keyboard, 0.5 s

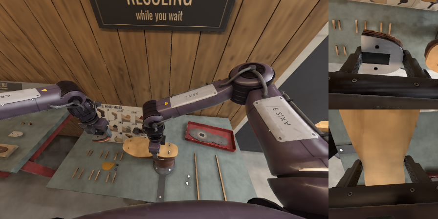R -39 564 242, -1 100 0, 9 0 100, 79. L -328 522 299, 0 100 0, 99 0 -11, 71. Base. Camera 800, 0 74 68, 100 0 0

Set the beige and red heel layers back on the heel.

R> d16 r50 q2 z15 L> d98 r8 s18 x10
